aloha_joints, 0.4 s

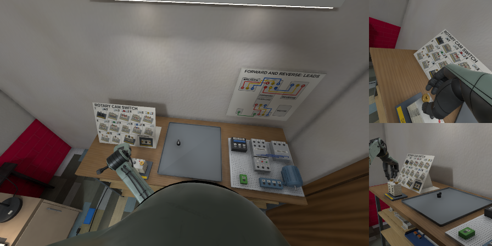R joints -57 5 102 -13 -73 22, 394 428 125, 0 0 -100, 82 58 0, 32, tips 19 31 149, 31 81 150, 8 82 150, -13 48 80. Torso joints 843. Base. Camera 103 16 952, 60 13 -79, 21 -98 0
[-0.990, 0.085, 1.785, -0.235, -1.270, 0.376, 0.27, 0.019, 0.031, 0.149, 0.031, 0.081, 0.150, 0.008, 0.082, 0.150, -0.013, 0.048, 0.080, 0.843, 0.000, 0.000, 0.000]

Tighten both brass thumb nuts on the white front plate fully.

[-0.989, 0.077, 1.746, -0.240, -1.224, 0.390, 0.28, 0.020, 0.032, 0.149, 0.031, 0.081, 0.150, 0.008, 0.082, 0.150, -0.013, 0.049, 0.079, 0.843, 0.000, 0.000, 0.000]
